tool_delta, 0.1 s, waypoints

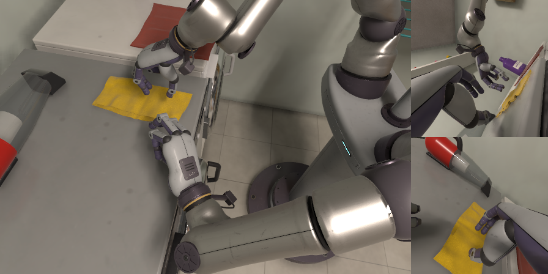R -92 513 483, 2 100 0, -96 1 26, 42, tips 16 22 137, 25 81 138, 5 81 138, -11 31 88. L -76 508 337, -62 44 64, 0 83 -56, 40, tips 17 -23 137, 25 -80 138, 5 -80 138, -11 -31 88. Camera 574, 4 83 56, 100 -5 0

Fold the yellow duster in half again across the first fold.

R500500500500500499501t500500500i500500499m500500500r500501500 L500500500499499499501t500501499i500500500m500500500r500500500
